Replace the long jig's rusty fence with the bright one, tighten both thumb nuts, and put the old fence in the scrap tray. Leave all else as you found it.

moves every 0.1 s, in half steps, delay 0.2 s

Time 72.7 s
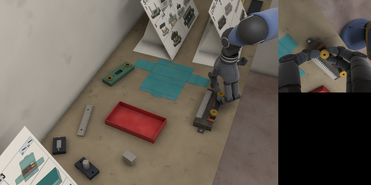C544 R577737488499600500546501411017t500477659i515516660m485516660e681653522

R501496498500422500500
R499498497502422501500
R499498497502424501500
R501496498500424500500
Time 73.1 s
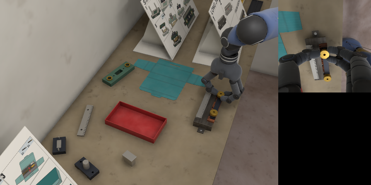C544 R577737489500600500588500453016t500477659i515516660m485516660e681653521

R499498497500422500500
R499498497500422500500
R499496497500422500500
R499498497500424500500
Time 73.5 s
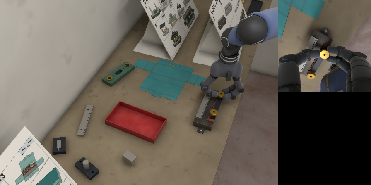C544 R577737489499600500599501511016t500477659i515516660m485516660e681653522

R499498497502424501500
R501496498502422501500
R501498498500422500500
R499498497500422500500
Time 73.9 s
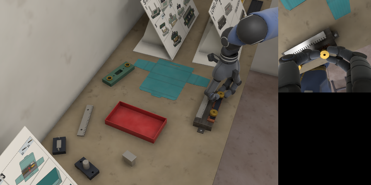C544 R577737489499600500576501565016t500477659i515516660m485516660e681653522

R499496497500424500500
R501498498500424500500
R499498497500434500500
R499496497502466501500
